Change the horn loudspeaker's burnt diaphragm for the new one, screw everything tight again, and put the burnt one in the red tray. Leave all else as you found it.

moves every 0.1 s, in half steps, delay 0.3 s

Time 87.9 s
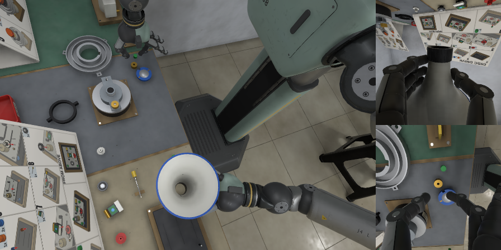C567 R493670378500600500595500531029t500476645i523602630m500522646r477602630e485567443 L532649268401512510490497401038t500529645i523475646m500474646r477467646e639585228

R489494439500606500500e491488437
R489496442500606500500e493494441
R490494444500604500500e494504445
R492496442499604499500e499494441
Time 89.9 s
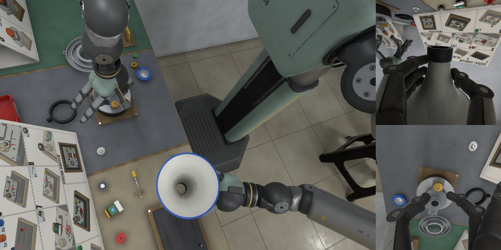C567 R483661330500600500420500441029t500476645i523601630m500522646r477602629e486562399 L532649268401512510490497401038t500529645i523475646m500474646r477467646e639585228

R503534506
R503522503t500502500m500499500
R501510501t500505500m500496500
Li500504499r500506498
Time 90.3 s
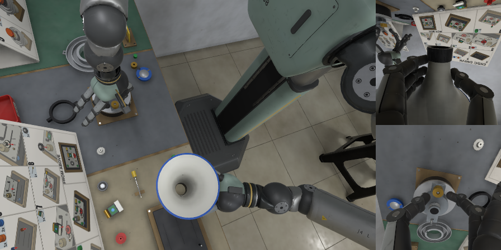C567 R483669331500600501420501441029t500476645i523601630m500522646r477602629e485567398 L531649268401512510490497401038t500529645i523475646m500474646r477467646e639585228

R502500504t500505500m500496500
Rt500505500m500496500
Rt500505500m500496500
Rt500502499i500501499m500497499
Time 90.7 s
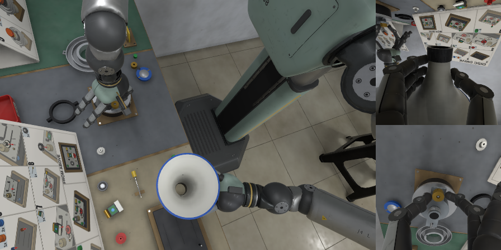C567 R483671330500600500420500440022t500480645i523601630m500519646r477602629e485569398 L532649268401512510490497401038t500529645i523475646m500474646r477467646e639585228

Rt500506497i500499501m500490496r500496503
R500498503499492501500t500510495i500496504m500484493r500494505e503490494
R500498503500456500500t500511495i500493506m500483493r500494505
R501496501500418500500t500511496i500492506r500494505
R500496503499400499500r500494505
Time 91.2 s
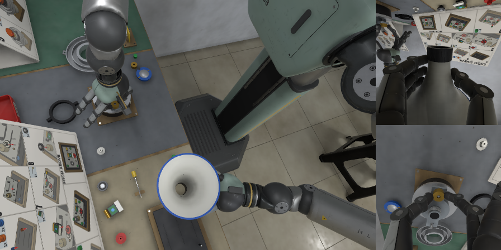C567 R483671331500600500420500440017t500482645i523600631m500517646r477600631e485569398 L532649268401512510490497401038t500529645i523475646m500474646r477467646e639585228

R500496503499394499500i500494504r500493505e508468488
R501496501500394500500i500494504r500493504
R501498501499396501500i500493504r500495503
R503498503500394500500r500494504e510472487
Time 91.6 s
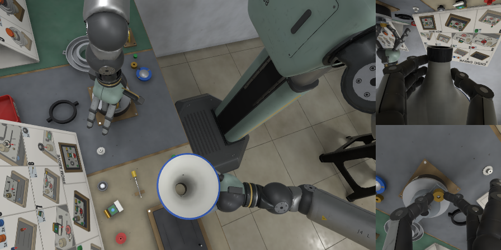C567 R483671331501600500468500405016t500483644i523592638m500516646r477593637e486565397 L531649268401512510490497401038t500529645i523475646m500474646r477467646e639585228

R503498503500394500500i500496502r500493504
R503498503500394500500i500496502r500495503
R502496504500394500500e507488490
R502498504500394500500i500496502r500499500e503498494
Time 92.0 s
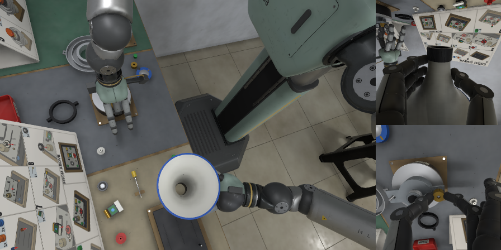C567 R483671331500600500545500410016t500483644i523585642m500516646r477586642e488558394 L531649268401512510490497401038t500529645i523475646m500474646r477467646e639585228

R502498504500396500500e503498494
R502498504500396500500e500504497
R502498504500396500500i500498501r500497501
R502498504500396500500e500502497
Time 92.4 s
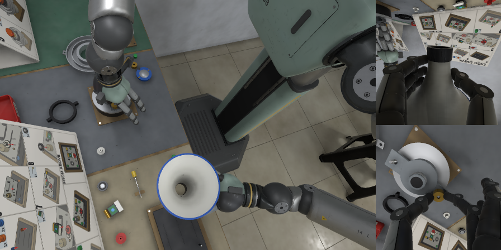C567 R483671331500600500595500469016t500483644i523581644m500516646r477581644e489555392 L532649268401512510490497401038t500529645i523475646m500474646r477467646e639585228

R503498503500394500500e499506499
R502498504500396500500e501502496
R502496504500396500500e500502500
R502498504500396500500e500504497
